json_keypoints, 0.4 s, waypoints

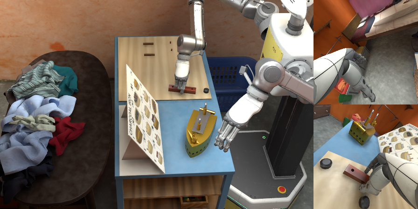R 498 -85 29, 0 0 -100, 26 97 0, 25, tips 14 22 134, 17 80 135, 7 47 80, -11 43 71. L 460 603 467, 0 0 -100, -77 -64 0, 104, tips 9 10 133, 25 -112 135, 7 -113 135, -11 -113 131. Base. Camera 797 1433 1446, -8 -70 -71, -100 8 3
{"right": {"points": [497.9, -85.2, 148.9, 492.2, -107.0, 29.0, 503.9, -63.9, 28.9], "thumb": [13.9, 22.3, 133.9], "index": [16.6, 79.6, 135.4], "middle": [6.7, 46.9, 79.9], "ring": [-10.8, 43.4, 71.3]}, "left": {"points": [460.7, 602.5, 587.0, 412.7, 563.1, 467.2, 507.8, 642.1, 466.9], "thumb": [8.8, 9.9, 133.1], "index": [24.9, -112.5, 134.8], "middle": [6.5, -112.6, 135.3], "ring": [-11.3, -113.2, 131.3]}, "base": [0.0, 0.0, 0.000]}

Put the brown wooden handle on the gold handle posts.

{"right": {"points": [498.5, -85.5, 148.9, 493.4, -103.3, 28.9, 502.7, -67.6, 28.9], "thumb": [14.9, 27.3, 133.9], "index": [16.3, 74.0, 135.4], "middle": [7.0, 46.9, 80.0], "ring": [-10.8, 43.8, 71.1]}, "left": {"points": [460.4, 602.8, 586.8, 412.4, 563.4, 467.0, 507.5, 642.5, 466.7]}, "base": [1.0, -0.3, 0.001]}
